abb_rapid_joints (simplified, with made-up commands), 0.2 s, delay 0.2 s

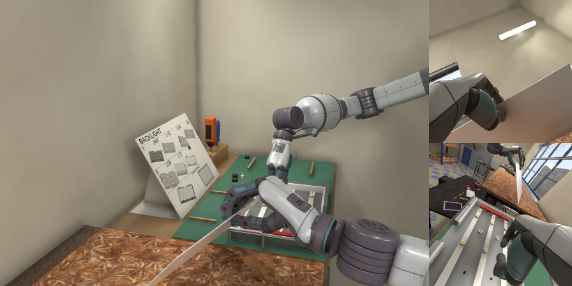R joints 66 41 -70 102 80 -57 -26, 615 -26 77, 0 1 -100, 21 98 1, 6, tips 24 39 133, 26 78 136, 9 54 92. L joints -9 49 22 109 134 -13 -79, 622 520 251, 84 -22 -50, -48 12 -87, 0, tips 22 -46 152, 30 -62 153, 5 -63 153. Torso joints 554. Base. Camera 444 1195 599, 30 -91 -28, -95 -31 -1
T_ROB_R: MoveAbsJ [66.2,40.6,-70.2,102.3,79.6,-57.2,-25.6], v10, fine, tool0;
T_ROB_R: g_MoveTo 6.4;
T_ROB_R: Set_thumb [24.3,39.2,133.2];
T_ROB_R: Set_index [26.1,77.6,135.8];
T_ROB_R: Set_middle [9.0,54.3,92.4];
T_ROB_L: MoveAbsJ [-9.5,49.4,22.1,109.4,134.3,-13.4,-79.2], v10, fine, tool0;
T_ROB_L: g_MoveTo 0.0;
T_ROB_L: Set_thumb [22.1,-45.7,151.7];
T_ROB_L: Set_index [30.4,-61.9,153.1];
T_ROB_L: Set_middle [4.9,-63.2,152.6];
Set_torso [553.9];
Set_base [0.0,0.0,0.0];

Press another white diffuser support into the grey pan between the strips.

T_ROB_R: MoveAbsJ [68.0,40.2,-66.7,87.8,95.0,-65.6,-53.2], v300, fine, tool0;
T_ROB_R: g_MoveTo 6.1;
T_ROB_R: Set_thumb [24.5,39.2,133.2];
T_ROB_R: Set_index [25.8,77.6,135.7];
T_ROB_R: Set_middle [8.9,54.3,92.1];
T_ROB_L: MoveAbsJ [-9.4,49.2,22.2,109.4,134.3,-13.5,-79.3], v10, fine, tool0;
T_ROB_L: Set_thumb [26.8,-70.8,141.6];
T_ROB_L: Set_index [28.2,-42.1,143.0];
T_ROB_L: Set_middle [6.4,-53.8,147.0];
Set_base [0.0,0.1,0.0];
